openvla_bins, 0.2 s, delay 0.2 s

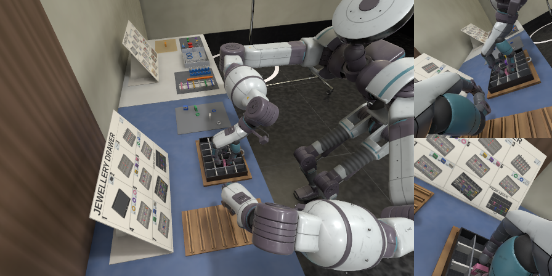R 67 87 931, 0 73 68, -100 -2 3, 7, tips 21 39 153, 23 78 155, 9 54 89. L 80 221 715, -5 60 80, 52 70 -50, 0, tips 45 -96 117, 40 -136 150, 7 -50 80. Base. Camera 742, -5 -73 -68

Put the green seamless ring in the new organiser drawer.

128 120 119 128 128 128 14 128 128 128 128 128 128 128 128 129 128 128 128 128 128 128 0 128 128 128 128 128 128 128 128 128 128 128 128
